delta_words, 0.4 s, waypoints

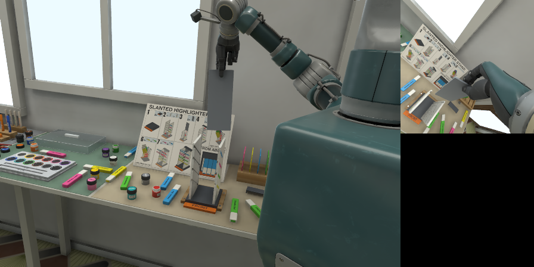R 79 81 912, 5 100 2, 5 -2 100, 0, tips 15 41 124, 24 53 125, 7 54 125, -10 42 56, -22 42 51. Base. Camera 542, 3 32 95, 100 -8 0

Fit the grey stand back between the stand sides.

R left 18 down 10 near 16 tipaway 1 cw 9 tipright 1t508544469i494475486m497477485r500500500l500500500 B500500500
